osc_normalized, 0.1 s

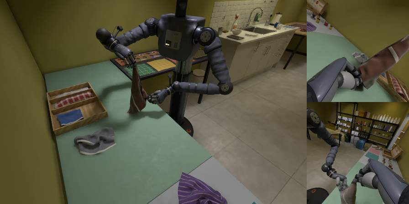R 472 -34 370, -40 22 -89, 13 98 18, 0, tips 10 53 122, 20 43 123, 3 56 129, -12 47 122, -28 49 109. L 418 23 124, 47 -83 -30, -87 -49 0, 0, tips 14 -41 125, 20 -51 126, 5 -47 126, -13 -47 121, -28 -49 109. Base. Camera 1059 566 732, -63 -48 -61, -62 78 2

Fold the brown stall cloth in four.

[-0.012, 0.011, -0.010, -0.012, -0.009, -0.014, 1.00, 0.000, 0.000, 0.000, 0.000, 0.000, 0.000, 0.000, 0.000, 0.000, 0.000, 0.000, 0.000, 0.000, 0.000, 0.000, 0.004, 0.045, -0.001, 0.024, 0.009, -0.054, 1.00, 0.000, 0.000, 0.000, 0.000, 0.000, 0.000, 0.000, 0.000, 0.000, 0.000, 0.000, 0.000, 0.000, 0.000, 0.000, 0.000, 0.000, 0.000]
